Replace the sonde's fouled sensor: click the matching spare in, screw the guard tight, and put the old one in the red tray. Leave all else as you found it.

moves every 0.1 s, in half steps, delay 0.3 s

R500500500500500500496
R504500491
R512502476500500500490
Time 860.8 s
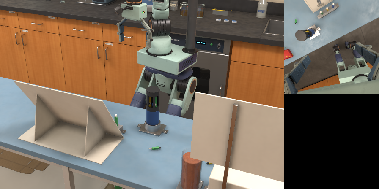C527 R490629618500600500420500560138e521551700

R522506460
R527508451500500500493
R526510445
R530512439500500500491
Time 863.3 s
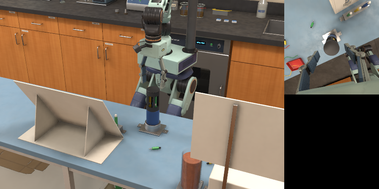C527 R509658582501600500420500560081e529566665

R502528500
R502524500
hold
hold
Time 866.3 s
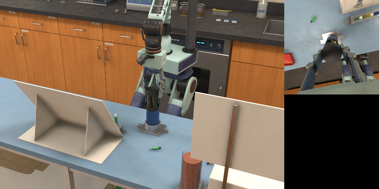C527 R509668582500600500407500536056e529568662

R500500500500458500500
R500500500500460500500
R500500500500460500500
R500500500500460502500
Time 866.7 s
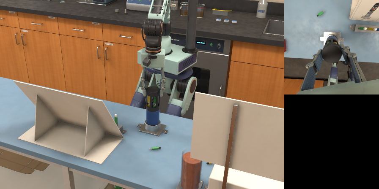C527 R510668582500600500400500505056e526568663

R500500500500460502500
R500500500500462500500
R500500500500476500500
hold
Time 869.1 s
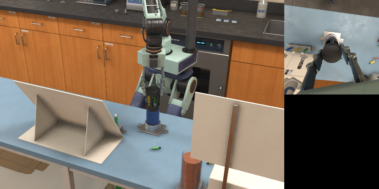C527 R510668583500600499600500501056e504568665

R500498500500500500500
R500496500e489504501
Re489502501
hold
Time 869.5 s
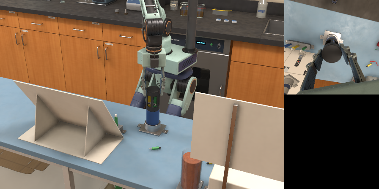C527 R510668583500600499600500505056e500570665

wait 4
R500494500
hold
R500500500
hold
hold
hold
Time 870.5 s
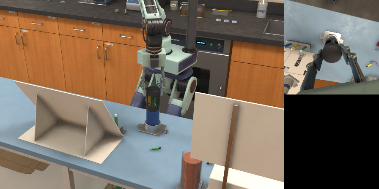C527 R510668583500600499600500505056e498570665

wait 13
R500500500500500500515
hold
hold
hold
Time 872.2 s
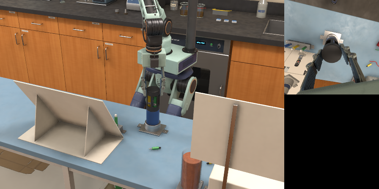C527 R510668583500600499600500505057e498570665

hold
hold
R500500500500514500500
R500500500500560500500
R500500498500600500500
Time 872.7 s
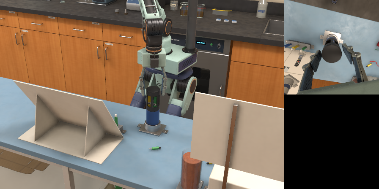C527 R510668583500600499600500505071e498570665

R500500498500614500500
R498500500500618500500
R498498500500618500500
R500498500500618500500
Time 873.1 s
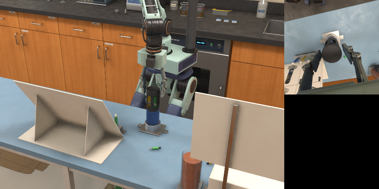C527 R510668582500600500589500454071e501569665

R502500500500616500500
R500500500500618500500
R500500500500618500500
R500500498500618500500
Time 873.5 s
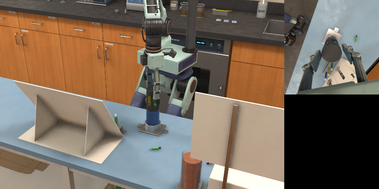C527 R510668582500600500520500402071e506568665

R500500500500616500500
R500500500500616500500
R502500500500618500500
R502500499500604500500
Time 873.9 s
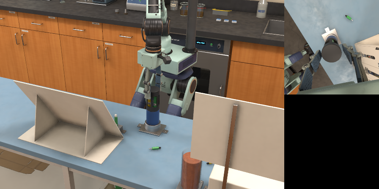C527 R510668582500600500436500423071e512567664

R500500500500558500500
hold
hold
hold
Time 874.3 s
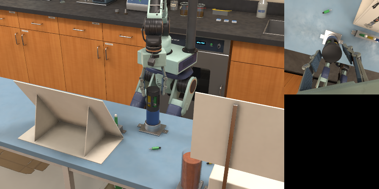C527 R510668582500600500400500492071e517567664

hold
R500500500500500500460
R500500500500500500460
R500500500500500500460
R500500500500500500460
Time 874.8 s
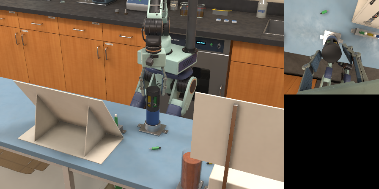C527 R510668582500600500400500495071e517567664

R500500500500500500490
R500500500500500500490
R500500500500500500490
hold
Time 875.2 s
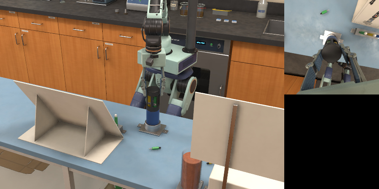C527 R510668582500600500400500495056e517567664

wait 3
R500500500500486500500
R500500500500444500500
R500500500500408500500
R500500500500394500500
R500500500500390500500
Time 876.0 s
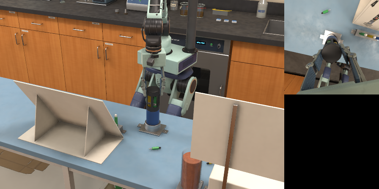C527 R510668582500600500401500485056e517567664

R500500500500388500500
R500500500500392500500
R500500500500392500500
R500500500500390500500
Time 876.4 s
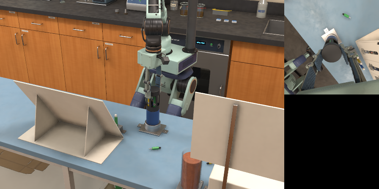C527 R510668582500600500443500418056e512567664

R500500500500390500500
R500498500500390500500
R500498500500390500500
R500498500500390500500
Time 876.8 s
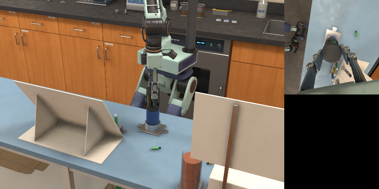C527 R510668582499600500523500403056e507568665

R500500500500390500500
R500500500500390500500
R500500500500404500500
R500500500500448500500
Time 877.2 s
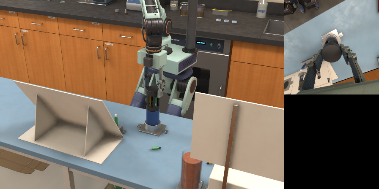C527 R510668582500600499587500452056e501569665

R500500500500484500500
hold
hold
R500498500
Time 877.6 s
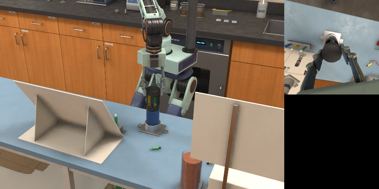C527 R510668582500600499600500505056e496571665

R500496500
hold
hold
R500500500500500500515
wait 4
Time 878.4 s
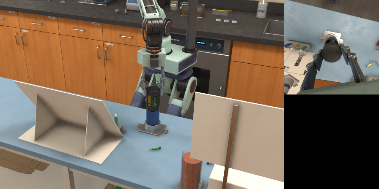C527 R510668582500600499600500505059e496571665

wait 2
R500500500500526500500
R500500500500574500500
R500500500500608500500
R500498500500616500500
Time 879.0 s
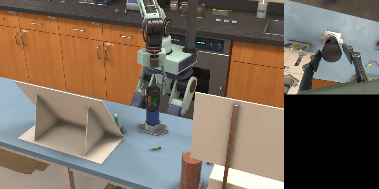C527 R510668582500600499600500505071e496571665

R500500500500616500500
R500500500500618500500
R500500502500616500500
R500500500500618500500
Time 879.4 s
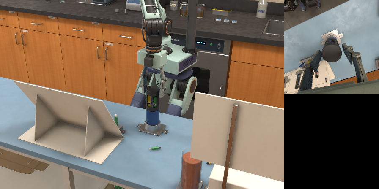C527 R510668582500600500579500439071e501569665

R500500500500618500500
R500498500500618500500
R500500500500620500500
R500500500500616500500
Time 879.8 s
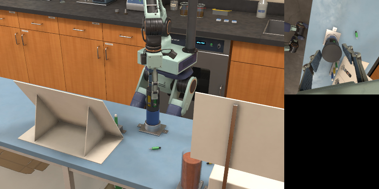C527 R510668582500600500502500400071e507568665

R500500500500616500500
R500500500500618500500
R500500498500590500500
R500500498500542500500
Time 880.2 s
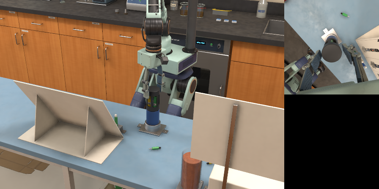C527 R510668582500600500423500436071e512567665

hold
R500500502
hold
hold
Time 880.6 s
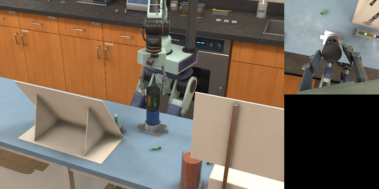C527 R510668582500600500400500495071e516567664

hold
R498500500500500500460
R500500500500500500460
R500500500500500500460
R500500500500500500460
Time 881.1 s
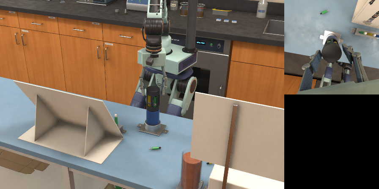C527 R510668582500600500400500495071e516567664

R500500500500500500490
R500500500500500500490
R500500500500500500490
hold
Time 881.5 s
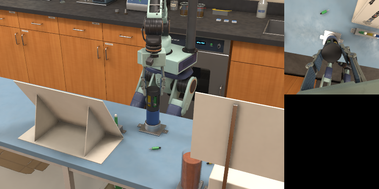C527 R510668582500600500400500495057e516567664

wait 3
R500500500500474500500
R500500500500430500500
R500500500500402500500
R498500500500392500500
R500500500500390500500
